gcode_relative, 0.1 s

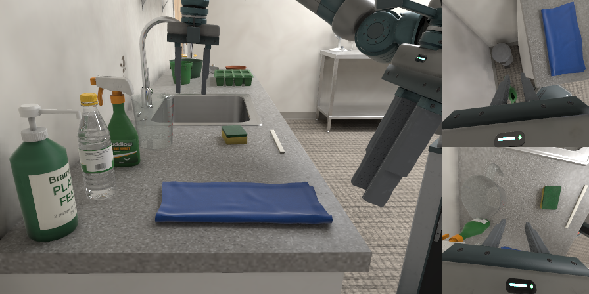R 385 -604 177, 5 -5 -100, -75 66 -7, 55. L 587 -40 164, 24 -25 -94, -73 -69 0, 30. Camera 978 90 354, -67 -66 -35, -70 71 0

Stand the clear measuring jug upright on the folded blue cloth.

T1 G91 G1 X2.4 Y-12.8 Z1.2 A0.1 B0.0 C-2.1 S55.4
